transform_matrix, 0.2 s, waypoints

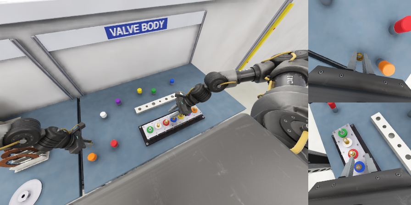R 365 -267 109, 18 57 -80, 96 -29 0, 33. L 428 233 37, 7 -27 -96, -97 -25 0, 17. Base. Camera 115 -32 653, 54 -26 -80, -43 -90 0
right matrix: 0.229 0.957 0.176 0.365 0.767 -0.289 0.573 -0.267 0.599 0.004 -0.801 0.109; gripper: 0.033
left matrix: 0.244 -0.967 0.074 0.428 -0.930 -0.255 -0.266 0.233 0.276 -0.004 -0.961 0.037; gripper: 0.017
base: 0.000 0.000 0.000

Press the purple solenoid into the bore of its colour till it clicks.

right matrix: 0.289 0.938 0.193 0.406 0.775 -0.347 0.528 -0.228 0.562 -0.003 -0.827 0.121; gripper: 0.051
left matrix: 0.230 -0.971 0.071 0.421 -0.933 -0.241 -0.266 0.203 0.275 -0.006 -0.961 0.065; gripper: 0.000
base: -0.001 0.000 0.001
